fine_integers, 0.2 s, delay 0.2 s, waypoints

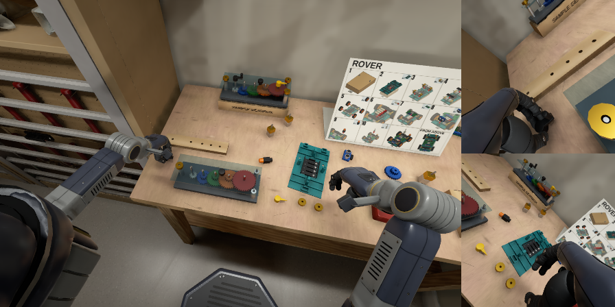R 399 -218 144, 0 0 -100, 97 26 0, 36, tips 15 21 124, 24 72 126, 6 72 125, -10 40 66, -21 39 59. L 491 347 17, 0 0 -100, -100 0 0, 11, tips 15 -33 124, 24 -60 124, 6 -58 124, -10 -43 56, -22 -41 51. Base. Head 12 55. Camera 103 16 685, 56 12 -82, 21 -98 0
39858,-21806,14362,19121,24915,-84,3602,1492,2108,12433,2377,7202,12553,576,7220,12544,-968,4009,6608,-2091,3870,5935,49078,34693,1713,-22181,22213,35,1082,1495,-3337,12385,2350,-6023,12424,570,-5815,12367,-1004,-4321,5558,-2176,-4145,5090,0,0,0,2095,9608

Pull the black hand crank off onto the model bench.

39853,-21820,14359,18981,24962,7,3599,1495,1961,12456,2367,7091,12576,672,7268,12554,-972,4101,6549,-2071,3866,5931,49074,34764,1541,-22233,22231,4,7,1700,-5008,11844,2227,-5177,12166,553,-5109,12063,-1037,-4269,5566,-2100,-4049,5193,47,39,-3,2079,9593
